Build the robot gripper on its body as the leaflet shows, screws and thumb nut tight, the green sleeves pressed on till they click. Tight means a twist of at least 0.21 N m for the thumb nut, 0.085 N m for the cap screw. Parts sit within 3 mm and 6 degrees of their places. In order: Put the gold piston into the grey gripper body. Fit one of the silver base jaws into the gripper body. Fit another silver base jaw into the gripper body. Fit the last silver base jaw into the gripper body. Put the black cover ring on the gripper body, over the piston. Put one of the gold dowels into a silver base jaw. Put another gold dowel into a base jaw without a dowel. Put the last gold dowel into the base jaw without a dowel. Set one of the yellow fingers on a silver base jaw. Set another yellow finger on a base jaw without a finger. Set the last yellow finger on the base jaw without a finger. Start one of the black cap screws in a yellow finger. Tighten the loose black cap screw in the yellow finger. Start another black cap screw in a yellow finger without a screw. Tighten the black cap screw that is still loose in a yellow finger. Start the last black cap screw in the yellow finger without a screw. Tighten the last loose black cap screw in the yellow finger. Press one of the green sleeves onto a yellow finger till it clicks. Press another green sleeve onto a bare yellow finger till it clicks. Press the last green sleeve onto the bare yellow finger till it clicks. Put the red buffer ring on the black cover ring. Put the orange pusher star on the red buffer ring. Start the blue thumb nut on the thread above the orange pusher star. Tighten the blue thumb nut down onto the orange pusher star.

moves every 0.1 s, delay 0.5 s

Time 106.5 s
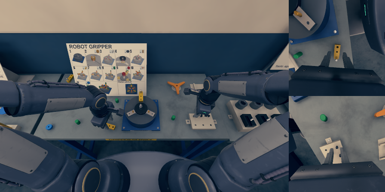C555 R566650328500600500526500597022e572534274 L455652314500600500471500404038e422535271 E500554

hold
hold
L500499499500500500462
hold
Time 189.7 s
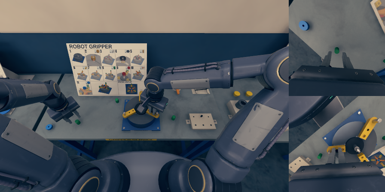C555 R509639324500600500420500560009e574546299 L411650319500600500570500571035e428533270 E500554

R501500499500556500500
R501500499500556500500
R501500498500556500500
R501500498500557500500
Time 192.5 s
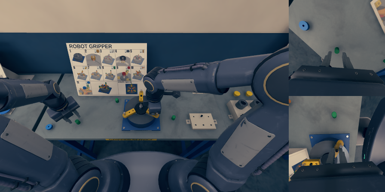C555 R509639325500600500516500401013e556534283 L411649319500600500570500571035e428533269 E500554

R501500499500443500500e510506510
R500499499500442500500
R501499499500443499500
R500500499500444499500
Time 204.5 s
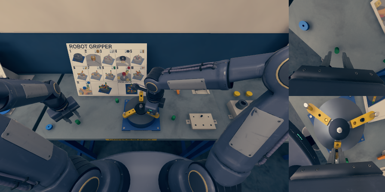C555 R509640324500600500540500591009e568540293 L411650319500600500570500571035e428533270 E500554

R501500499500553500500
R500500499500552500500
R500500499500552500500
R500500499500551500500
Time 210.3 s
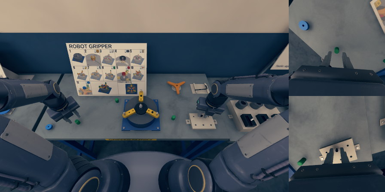C555 R576655328500600500597500475022e578537277 L410649319500600500570500571035e427533269 E500554

hold
R500485499
R499469499
R491458499500494500500
R479456498499487500500
R464467498499478500500
R451480498500470500500
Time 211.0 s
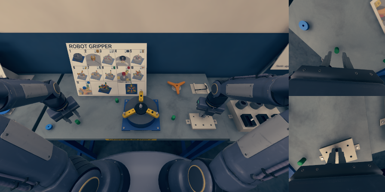C555 R576655328500600500597500475009e578537277 L410649319500600500570500571035e427533269 E500554

R446489498500466500500
R443490497500464501500
R444490497499465501500
R443489497500464501500
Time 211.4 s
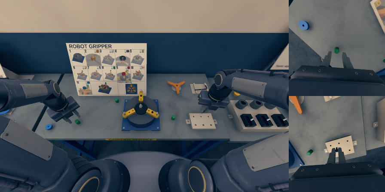C555 R572640328500600500599500483009e578534265 L410649319500600500570500571035e427533269 E500554

R444490497500464500500
R445490497500465500500
R445490497500466501500
R445490497500466501500
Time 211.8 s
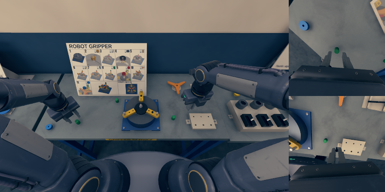C555 R550633327500600500595500530009e576534265 L410649319500600500570500571035e428533269 E500554

R444489498500465501500
R446490498500465500500
R445490498500465500500
R446492497500466501500
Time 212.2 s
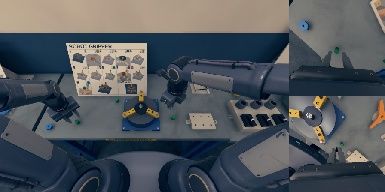C555 R526629326501600500567500575009e571534274 L410649319500600500570500571035e428533269 E500554

R455502497500472501500
R465513498501477501500
R480521499501487501500
R492524499500494500500
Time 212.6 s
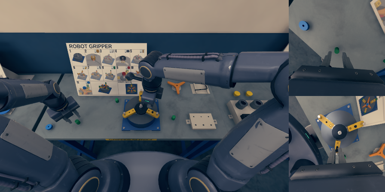C555 R503624325500600500522500598009e562535284 L411649319500600500570500571035e428533269 E500554

R499518499
R501509499
hold
R501500499
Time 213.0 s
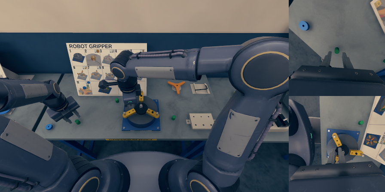C555 R483625325500600500479500598009e550539295 L411649319500600500570500571035e428533269 E500554

hold
hold
R501500499
R501502499
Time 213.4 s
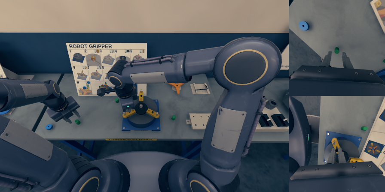C555 R480633324500600500474501596009e546541298 L411649319500600500570500571035e428533269 E500554

R501504499
R501504499
R502503499
R502502499
R501502499
R501503499
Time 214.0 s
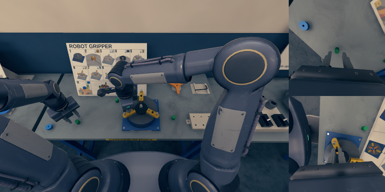C555 R480634324500600500474500596009e546541298 L411649319500600500570500571035e428533269 E500554

R501504499
R501505499
R501505499
R501504500
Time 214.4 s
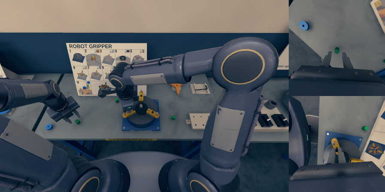C555 R481635324500600500474500597009e546542299 L411649319500600500570500571035e428533269 E500554

R501503500
R500501499501500501500
hold
hold
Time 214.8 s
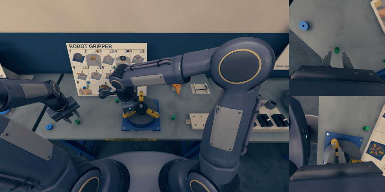C555 R481637324500600500474501597009e545542300 L411649319500600500570500571035e428533269 E500554

R501499499
R501499499500512500500
R501499499500532500500
R501499499500547500500
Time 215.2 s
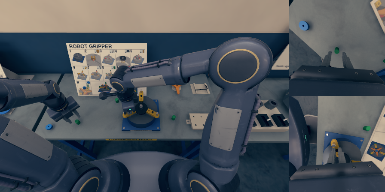C555 R481638324500600500474500597009e545542300 L411649319500600500570500571035e428533269 E500554

R501499499499554500500
R501499499499554500500
R500499499500554500500
R500500499500553500500
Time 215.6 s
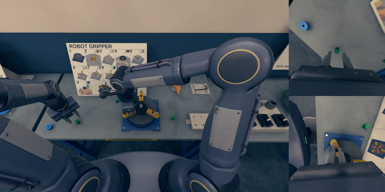C555 R481638324500600500486500599009e545542299 L411649319500600500570500571035e428533269 E500554

R501500498500553501500
R501499499500553501500
R501499499500553500500
R501499499500553500500
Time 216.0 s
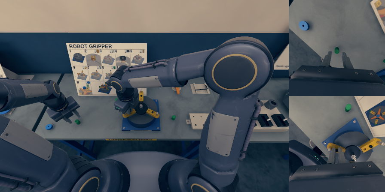C555 R481638325500600500559500581009e541540295 L411649319500600500570500571035e428533269 E500554

R501499499500553500500
R501499499500553500500
R500499499500553500500
R500499499500554500500
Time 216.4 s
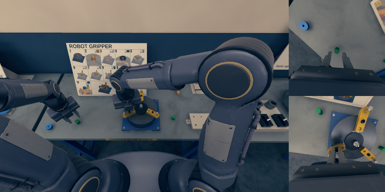C555 R481638324500600500599500515009e537537289 L411649319500600500570500571035e428533269 E500554

R501499499500553500500
R501499499500553500500
R501499499500554500500
R501499499501541500510
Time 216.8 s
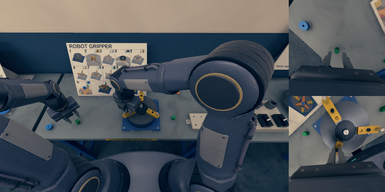C555 R481639324500600500581500441009e532536284 L411649319500600500570500571035e428533269 E500554

R501499499501521500504
R501499499500494500500
R502499499500466500500
R502499500500449500500
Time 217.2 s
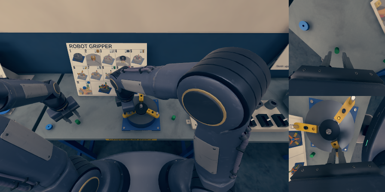C555 R480639324500600499515499401009e526536278 L411649319500600500570500571035e428533269 E500554

R501499499500444500500
R501499499500443500500
R501499499500444500500
R501499499500443500500
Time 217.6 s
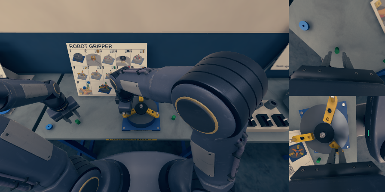C555 R480639325500600500499500400013e524536276 L411649319500600500570500571035e428533269 E500554

R500499499500443500500
R501499499500443500500
R501500499500444500500
R501500499500443500500
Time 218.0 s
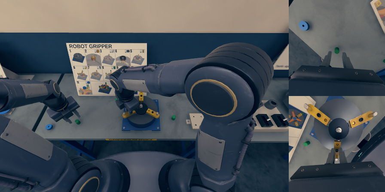C555 R481638325500600500572500431013e530536282 L411649319500600500570500571035e428533269 E500554

R501500499500444500500
R501499499500444501500
R501499499500443501500
R501499499500443500500
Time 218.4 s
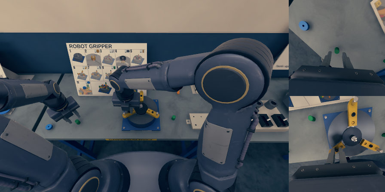C555 R481638324500600500600500507013e535537287 L411649319500600500570500571035e428533269 E500554

R501500499500444500500
R501500499500443500500
R501500499501444500500
R501499499501445500500
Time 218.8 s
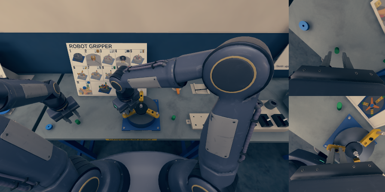C555 R480638324500600500562500578013e540539293 L411649319500600500570500571035e428533269 E500554

R501499499500444500500
R501500500500444500500
R501500499500444500500
R500500499500444500500
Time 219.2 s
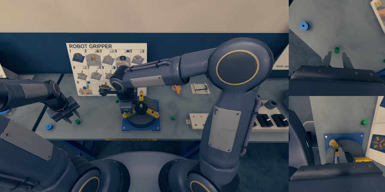C555 R480638324500600500483500599013e544542299 L411649319500600500570500571035e428533269 E500554

R500500499500443500500e510514517
R501500499500456500500
R501499499500477500500
hold
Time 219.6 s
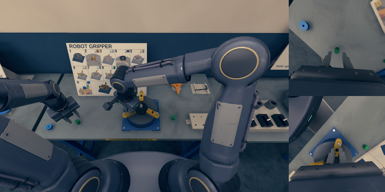C555 R481638325500600500417500555013e548545304 L411649319500600500570500571035e428533269 E500554

hold
R501500499500501501487
hold
hold
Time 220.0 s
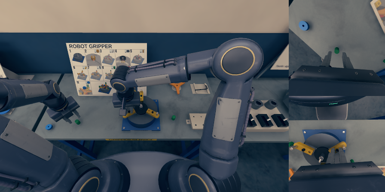C555 R480639324500600500401500488013e552550310 L411649319500600500570500571035e428533269 E500554

hold
hold
hold
hold
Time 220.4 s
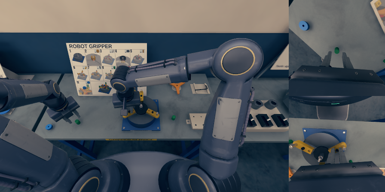C555 R480639324500600500401500487013e552550311 L411649319500600500570500571035e428533269 E500554

hold
R501499499500523500500
R501499499500546500500
R500499499500555500500
R500499499500556499500
R501499499500557500500
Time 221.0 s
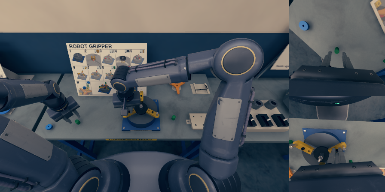C555 R480639324500600500401499487009e552550311 L411649319500600500570500571035e428533269 E500554

R501499499500557500500
R501499499500556500500
R501499499500556500500
R501499499500556500500
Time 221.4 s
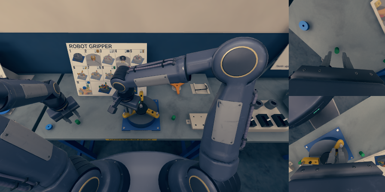C555 R480639325500600500412500547009e550547307 L411649319500600500570500571035e428533269 E500554

R501499499500556500500
R500499499500557500500
R500499499500556500500
R501499499500555500500
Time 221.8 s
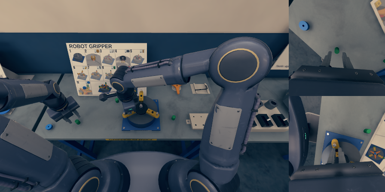C555 R480639324500600500477500597009e546543301 L411649319500600500570500571035e428533269 E500554

R501499499500556500500
R501499499500557500500
R501499499500556500500
R501499499500556500500
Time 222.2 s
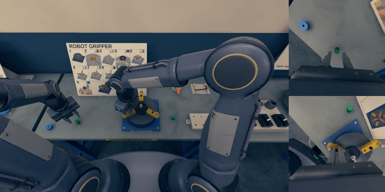C555 R480639324500600500556500583009e541540295 L411649319500600500570500571035e428533269 E500554

R501499499500557500500
R500499499500557500500
R500499499500556500500
R501499499501556500500
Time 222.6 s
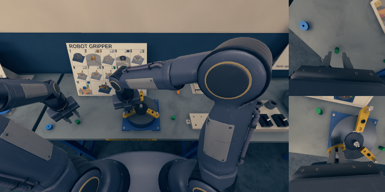C555 R480639324500600500599500515009e537538289 L411649319500600500570500571035e428533269 E500554

R501499500501556500500
R501499500500557500500
R501499499500552500510
R501499499501534500504
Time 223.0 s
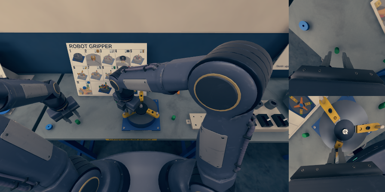C555 R480639324500600499577499437009e531536284 L411649319500600500570500571035e428533269 E500554

R501499499501508500500
R501499499500479500500
R501499499500456500500
R501499499500445500500
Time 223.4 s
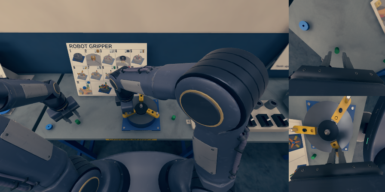C555 R480639325500600499506499400009e525536278 L411649319500600500570500571035e428533269 E500554

R501499499500444500500
R501499499500443501500
R501499499500444501500
R502499499500445500500
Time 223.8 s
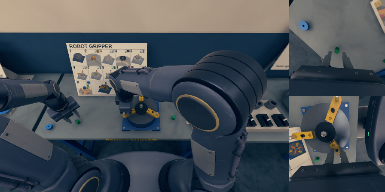C555 R480639325500600500509500400014e524536277 L411649319500600500570500571035e428533269 E500554

R501499499500444500500
R501499500500443500500
R501500499500444500500
R501500499500444500500
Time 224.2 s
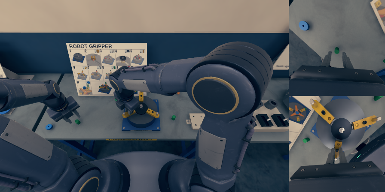C555 R480638325500600500580500440013e530536283 L411649319500600500570500571035e428533269 E500554

R501500499500443500500
R501499499500444500500
R501499499500445500500
R501499499500444500500
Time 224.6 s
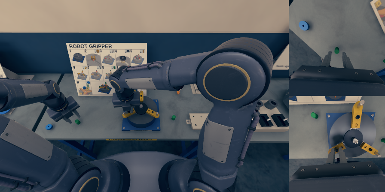C555 R480638325500600500598500517013e536537288 L411649319500600500570500571035e428533269 E500554

R500500499500444500500
R500500499500443500500
R501499499500445500500
R501499499500444501500
